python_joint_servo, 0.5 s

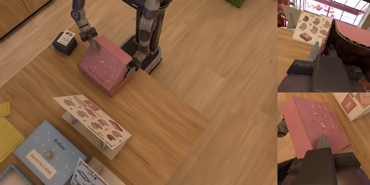R joints -15 46 10 94 -96 -34 48, 525 67 202, 21 64 -74, 95 -31 0, 0. L joints 19 56 77 51 -14 -102 4, 509 284 126, 99 8 14, 7 -99 10, 34. Torso joints 811. Base. Camera 958 700 1355, -31 -20 -93, -63 78 4
right.servo_j([-0.266, 0.798, 0.179, 1.634, -1.674, -0.596, 0.843])
right.gripper.move(0.000)
left.servo_j([0.324, 0.980, 1.341, 0.893, -0.244, -1.780, 0.078])
left.gripper.move(0.034)
torso.move(0.811)
base.move(0.000, 0.000, 0.000)

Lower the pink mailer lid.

right.servo_j([-0.266, 0.799, 0.178, 1.634, -1.676, -0.595, 0.845])
left.servo_j([0.589, 0.786, 1.468, 1.081, -0.645, -1.741, -0.116])
left.gripper.move(0.037)
